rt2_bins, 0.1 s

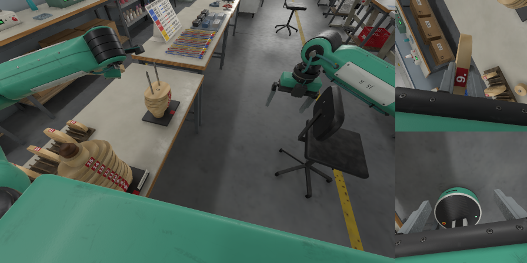R 611 -209 1054, 0 0 -100, -9 -100 0, 110. L 575 447 1150, 53 59 -61, -58 -27 -77, 20. Base. Camera 128 17 1454, 59 13 -80, 22 -98 0

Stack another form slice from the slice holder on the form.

0 128 128 128 128 128 128 0 144 119 123 135 117 135 255 128 128 128
